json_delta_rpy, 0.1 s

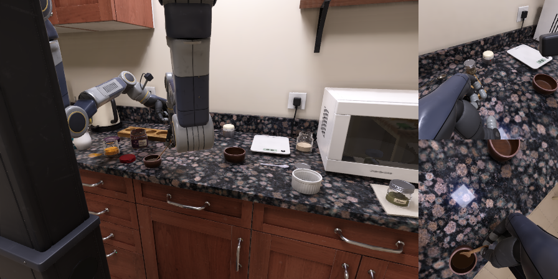R 381 29 95, -14 62 -77, 13 -76 -63, 0, tips 15 40 124, 16 55 125, 6 45 63, -10 43 56, -22 42 51. L 500 79 151, -11 -54 -83, -98 21 0, 22, tips 17 -21 106, 17 -72 108, 6 -44 74, -10 -41 66, -22 -39 59. Base. Camera -315 -395 409, 88 33 -35, 35 -94 -1

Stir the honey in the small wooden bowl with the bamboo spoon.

{"right": {"position": {"x": 0.0, "y": 4.5, "z": -0.1}, "grip": 0.01}}
